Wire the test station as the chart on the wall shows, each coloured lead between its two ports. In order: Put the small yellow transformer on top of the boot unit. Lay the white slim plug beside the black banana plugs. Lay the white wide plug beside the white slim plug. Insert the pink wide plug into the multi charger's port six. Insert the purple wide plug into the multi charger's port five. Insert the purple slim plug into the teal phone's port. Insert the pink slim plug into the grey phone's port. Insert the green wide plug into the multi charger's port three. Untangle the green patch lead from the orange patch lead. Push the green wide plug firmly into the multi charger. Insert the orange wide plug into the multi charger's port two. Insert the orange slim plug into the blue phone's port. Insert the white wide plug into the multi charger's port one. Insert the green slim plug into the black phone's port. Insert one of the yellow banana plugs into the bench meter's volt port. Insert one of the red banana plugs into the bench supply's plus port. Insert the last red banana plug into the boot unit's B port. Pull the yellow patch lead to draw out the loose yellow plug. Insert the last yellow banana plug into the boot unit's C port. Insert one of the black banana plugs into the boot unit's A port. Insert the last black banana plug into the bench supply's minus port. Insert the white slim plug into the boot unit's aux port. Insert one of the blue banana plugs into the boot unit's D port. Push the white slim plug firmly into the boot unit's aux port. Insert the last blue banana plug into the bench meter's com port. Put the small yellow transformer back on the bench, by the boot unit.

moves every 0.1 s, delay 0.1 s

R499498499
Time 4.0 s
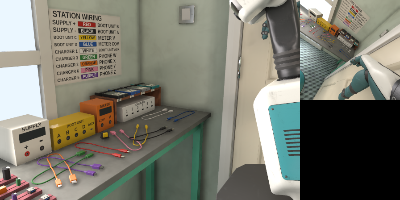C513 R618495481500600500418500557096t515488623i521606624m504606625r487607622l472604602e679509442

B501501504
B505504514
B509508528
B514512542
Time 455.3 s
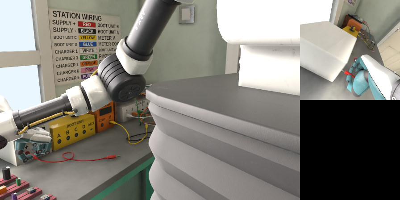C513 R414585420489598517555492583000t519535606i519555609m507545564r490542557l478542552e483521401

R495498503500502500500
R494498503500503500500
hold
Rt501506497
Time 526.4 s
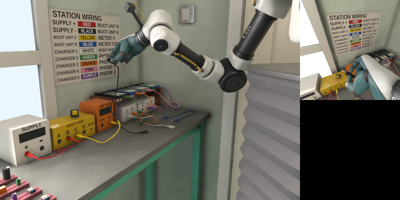C513 R465518469434574486468490594001t517535606i519556607m506545565r490542558l479541553e570529470

hold
hold
R498494497500502502500
R496488496499505503500
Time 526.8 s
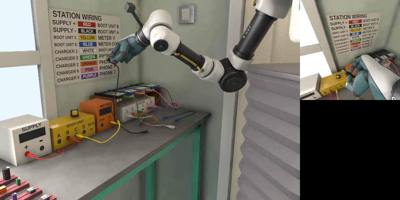C513 R465518469434574486468490594001t517535607i519556607m506545565r490542558l479541553e570529470

R494480495499509506500
R492473494499513508500t501504499i500497499
R491468493499514509500
R491466492499514510500t501504498
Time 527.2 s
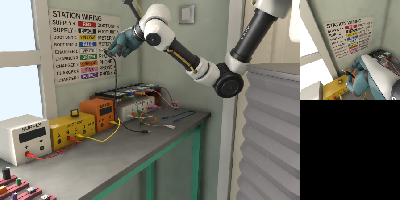C513 R462510468427568494482489598000t517535607i519556607m506545565r490542558l479541553e564532460

R492465493499513510500
R494465495500511510500
R496463496500509510500
R497462496500508510500
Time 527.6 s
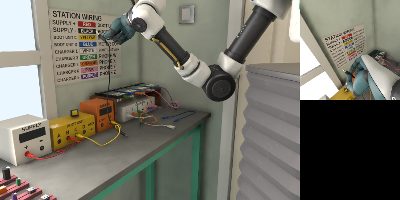C513 R459497466419558505499489599000t518535607i519557608m506545565r490542558l479541553e553532445

R498465497501506509500
R499469497501504507500
R500477498501502505500
R501484499500502504500
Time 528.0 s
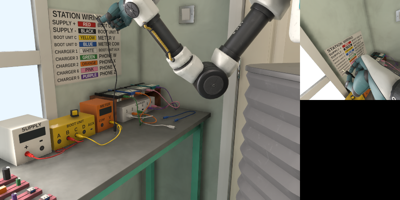C513 R457484466414549512508489599000t518535607i519557608m506545565r490542558l479541553e545528439

R501491499
R501496499500500501500
hold
hold
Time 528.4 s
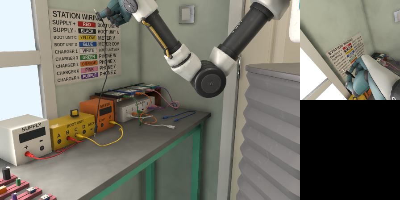C513 R457481466412547513509490599000t518535607i519557608m506545565r490542558l479541553e543527437

hold
hold
hold
R502498499
